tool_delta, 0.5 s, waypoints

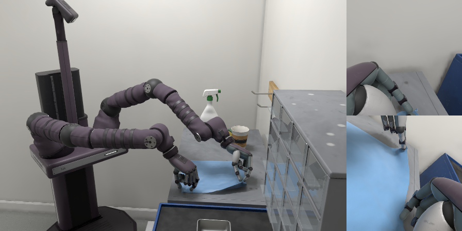R 37 706 1089, 0 100 -1, 93 0 -36, 17, tips 15 19 139, 15 66 141, 6 35 80, -9 32 70, -22 32 63. L 269 676 1100, -6 75 -66, -100 -1 7, 0, tips 15 -34 141, 15 -49 142, 7 -37 68, -9 -35 60, -23 -35 54. Camera 726, -1 34 94, 100 2 0

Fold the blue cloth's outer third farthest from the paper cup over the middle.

R499500509500501501500t500500500m500501499r500501500l500500500 L500500500t501489497i502511496m500500500r500500500l500500500
